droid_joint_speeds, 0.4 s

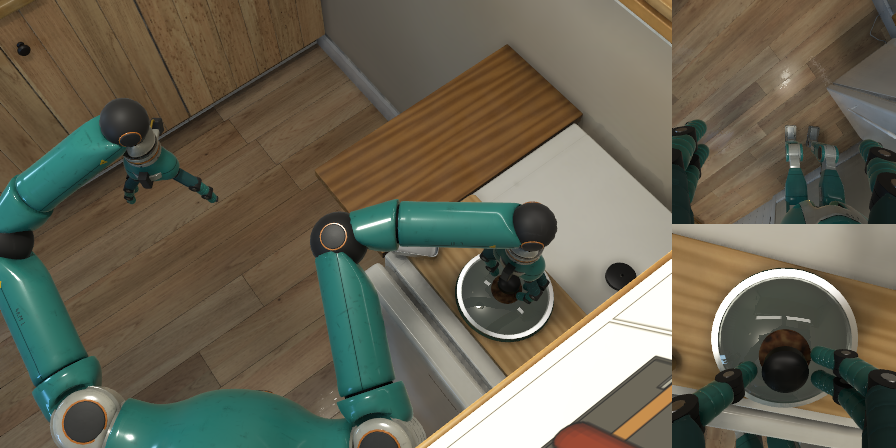R joints 135 6 96 112 -105 -97 32, 418 -432 940, 0 0 -100, -55 -84 0, 46, tips 0 -32 145, 12 31 147, -12 31 146. L joints 128 66 -58 93 -71 115 -28, 495 184 1064, 0 0 -100, 0 -100 0, 126, tips 0 75 145, 12 -74 147, -12 -74 147. Torso joints 356. Base. Camera -41 -253 2141, 42 11 -90, 10 -99 -8

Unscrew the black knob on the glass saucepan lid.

[-0.07, 0.00, -0.06, -0.01, 0.03, -0.07, 2.10, 0.63, 0.000, 0.000, 0.000, 0.000, 0.000, 0.000, 0.000, 0.000, 0.000, -0.01, 0.00, 0.00, 0.01, 0.00, -0.01, 0.00, 0.00, 0.000, 0.000, 0.000, 0.000, 0.000, 0.000, 0.000, 0.000, 0.000, 0.003, 0.000, 0.000, 0.000]
